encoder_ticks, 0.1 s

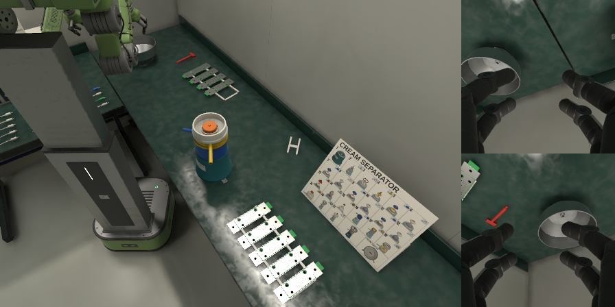R joints -8 -8 62 74 130 130 50, 580 -141 1129, 42 0 -91, 0 100 0, 50, tips 19 -33 146, 18 33 147, -18 33 147, -18 -33 147. L joints -7 -16 77 62 136 121 55, 580 149 1125, 42 0 -91, 0 100 0, 49, tips 19 33 146, 18 -33 147, -18 -33 146, -18 33 147. Torso joints 848. Base. Camera -957 -669 1919, 64 2 -77, 1 -100 -2
1955,1955,2757,2891,3523,3526,2613,50,19,-33,146,18,33,147,-18,33,147,-18,-33,147,1968,1865,2919,2753,3593,3422,2670,49,19,33,146,18,-33,147,-18,-33,146,-18,33,147,848,0,0,2048

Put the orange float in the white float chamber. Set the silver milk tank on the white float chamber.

1957,1963,2751,2884,3527,3522,2615,50,19,-33,147,18,33,147,-18,33,147,-18,-33,147,1967,1876,2914,2745,3594,3419,2672,50,19,33,146,18,-33,147,-18,-33,147,-18,33,147,848,6,-3,2049
